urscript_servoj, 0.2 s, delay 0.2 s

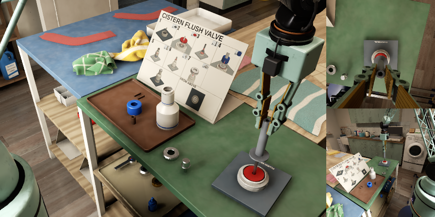R joints 39 28 106 1 46 -34, 587 -445 237, 0 1 -100, -10 -99 -1, 21. Torso joints 155. Camera -86 -675 793, 60 52 -61, 66 -76 0
servoj([0.6792, 0.4940, 1.8561, 0.0156, 0.7958, -0.5889])
rq_move(224)
set_torso([0.155])

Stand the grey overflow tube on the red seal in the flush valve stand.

servoj([0.6785, 0.5002, 1.8651, 0.0148, 0.7801, -0.5885])
rq_move(255)
